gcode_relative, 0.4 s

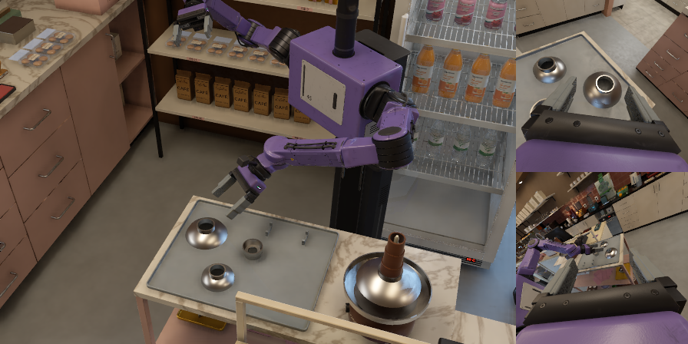R 379 -341 380, 59 77 -23, 70 -63 -32, 94. L 583 107 119, 78 -17 -60, -22 -98 0, 89. Camera 1274 1179 1319, -46 -61 -65, -79 61 0

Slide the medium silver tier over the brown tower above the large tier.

T2 G91 G1 X7.3 Y-8.9 Z-16.4 A0.3 B0.2 C-2.1 S88.7
